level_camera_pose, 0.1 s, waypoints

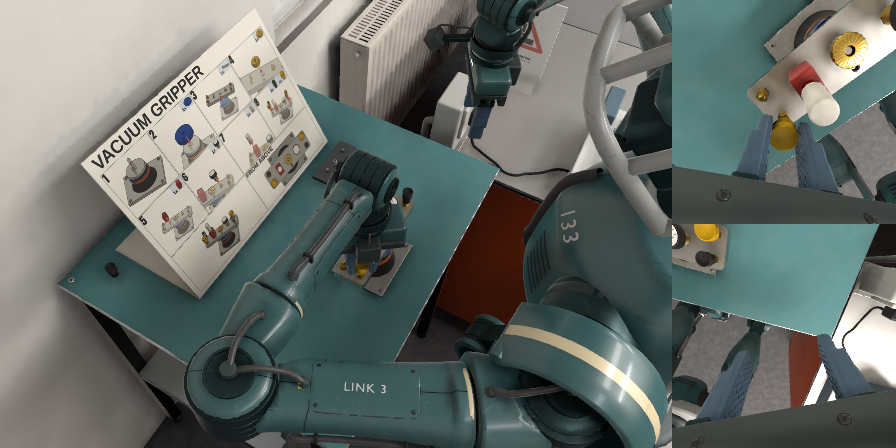R 228 669 673, 0 100 0, 3 0 100, 60. L 47 772 454, 1 100 0, 99 -1 14, 22. Base. Camera 892, 1 82 57, 100 -1 0
R557667418500600500503500600060 L512693364501600500599499514022 B500500500

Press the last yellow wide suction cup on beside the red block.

L512694364500600500599500514014
